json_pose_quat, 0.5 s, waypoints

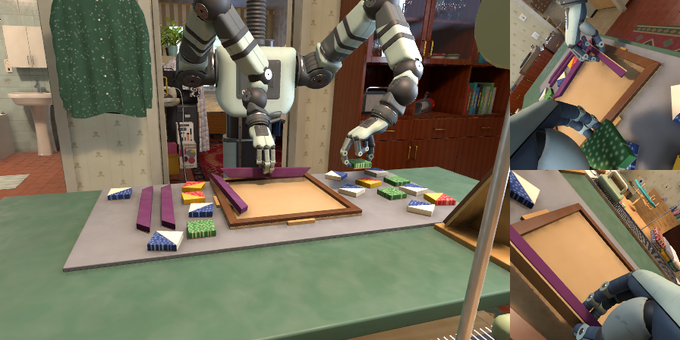R 388 -14 54, 0 2 -100, 100 6 0, 10, tips 13 27 104, 20 50 105, 5 50 105, -9 34 54. L 454 211 86, 0 0 -100, -11 99 0, 45, tips 12 -9 104, 20 -67 105, 5 -67 105, -8 -36 47. Base. Camera 1229 -172 297, -95 14 -28, 14 99 1
{"right": {"position": [0.388, -0.014, 0.054], "rotation": [0.005, -0.687, -0.727, -0.006], "gripper": 0.010, "thumb": [0.013, 0.027, 0.104], "index": [0.020, 0.050, 0.105], "middle": [0.005, 0.050, 0.105], "ring": [-0.009, 0.034, 0.054]}, "left": {"position": [0.454, 0.211, 0.086], "rotation": [0.002, 0.057, -0.998, 0.000], "gripper": 0.045, "thumb": [0.012, -0.009, 0.104], "index": [0.020, -0.067, 0.105], "middle": [0.005, -0.067, 0.105], "ring": [-0.008, -0.036, 0.047]}, "base": [0.000, 0.000, 0.000]}

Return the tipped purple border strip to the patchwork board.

{"right": {"position": [0.433, -0.090, 0.073], "rotation": [0.005, -0.793, -0.609, -0.005], "gripper": 0.000, "thumb": [0.015, 0.042, 0.099], "index": [0.019, 0.042, 0.102], "middle": [0.004, 0.041, 0.101], "ring": [-0.009, 0.034, 0.052]}, "left": {"rotation": [0.002, 0.057, -0.998, -0.001], "gripper": 0.030, "thumb": [0.015, -0.028, 0.101], "index": [0.019, -0.058, 0.104], "middle": [0.005, -0.058, 0.103], "ring": [-0.008, -0.035, 0.048]}}
